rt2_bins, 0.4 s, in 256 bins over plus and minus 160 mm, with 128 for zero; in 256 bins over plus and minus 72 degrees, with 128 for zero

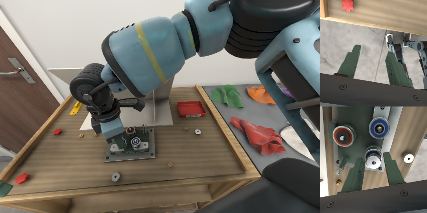R 448 28 955, 0 -1 -100, -99 -15 0, 34. L 379 283 1004, 0 0 -100, -33 -95 0, 45. Base. Camera 203 -28 1289, 71 -25 -66, -33 -94 0

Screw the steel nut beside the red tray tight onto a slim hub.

0 128 128 128 129 128 202 176 128 128 128 128 128 128 151 128 128 128
